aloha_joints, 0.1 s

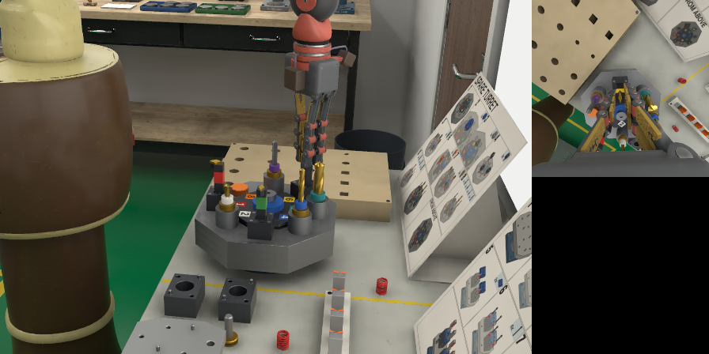R joints 39 23 35 84 0 37 118, 488 -375 127, 0 0 -100, 38 -92 0, 15. Torso joints 388. Base. Camera 119 -1421 572, 25 88 -41, 96 -26 2
[0.688, 0.410, 0.616, 1.463, 0.003, 0.649, 2.059, 0.12, 0.388, 0.000, 0.000, 0.000]

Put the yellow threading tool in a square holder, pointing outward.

[0.688, 0.414, 0.618, 1.460, 0.003, 0.645, 2.058, 0.06, 0.388, 0.000, 0.000, 0.000]
